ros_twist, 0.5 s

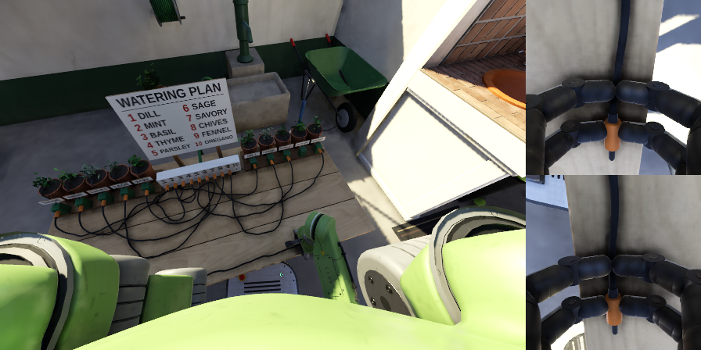R 226 -175 3, 0 0 -100, 97 25 0, 0, tips 18 -8 132, 18 7 132, -18 12 130, -18 -12 130. L 64 513 1, 0 0 -100, -97 -22 0, 0, tips 18 9 131, 18 -6 131, -18 -12 129, -18 11 129. Base. Camera 98 -3 758, 53 -3 -85, -6 -100 0

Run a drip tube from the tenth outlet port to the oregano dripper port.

right_twist: {linear: {x: 0.035, y: -0.019, z: 0.058}, angular: {x: -0.17, y: -0.05, z: 0.13}}
right_gripper: {position: 0.000}
right_thumb: {thumb_x: 0.000, thumb_y: 0.000, thumb_z: 0.000}
right_index: {index_x: 0.000, index_y: 0.000, index_z: 0.000}
right_middle: {middle_x: 0.000, middle_y: 0.000, middle_z: 0.000}
right_ring: {ring_x: 0.000, ring_y: 0.000, ring_z: 0.000}
left_twist: {linear: {x: 0.041, y: -0.021, z: 0.065}, angular: {x: 0.19, y: 0.03, z: -0.14}}
left_gripper: {position: 0.000}
left_thumb: {thumb_x: 0.000, thumb_y: 0.000, thumb_z: 0.000}
left_index: {index_x: 0.000, index_y: 0.000, index_z: 0.000}
left_middle: {middle_x: 0.000, middle_y: 0.000, middle_z: 0.000}
left_ring: {ring_x: 0.000, ring_y: 0.000, ring_z: 0.000}
cmd_vel: {linear: {x: 0.000, y: 0.000}, angular: {z: 0.000}}
